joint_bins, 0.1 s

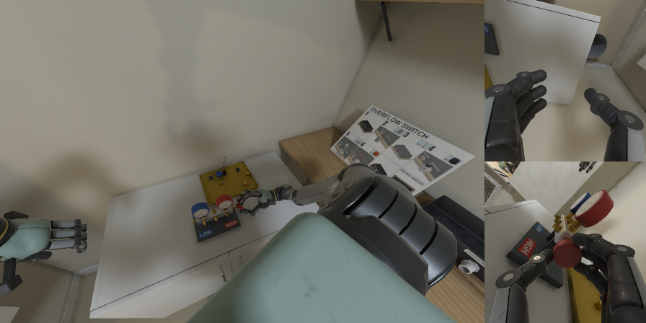R joints 13 61 -75 71 38 70 103, 403 -292 83, 35 94 4, 59 -25 76, 35, tips 0 -24 145, 23 18 145, 0 29 147, -23 18 145. L joints 119 47 -112 121 -75 7 62, 501 211 319, 19 -4 -98, 19 98 0, 52, tips 0 36 145, 23 -34 147, 0 -34 147, -23 -34 147. Torso joints 829. Base. Head -40 46. Camera 116 -53 757, 53 -45 -72, -64 -77 0

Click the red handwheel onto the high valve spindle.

129 128 127 129 128 127 127 41 128 128 128 128 128 128 128 128 128 128 128 128 128 128 128 128 128 128 128 106 128 128 128 128 128 128 128 128 128 128 128 128 128 128 128 128 128 128
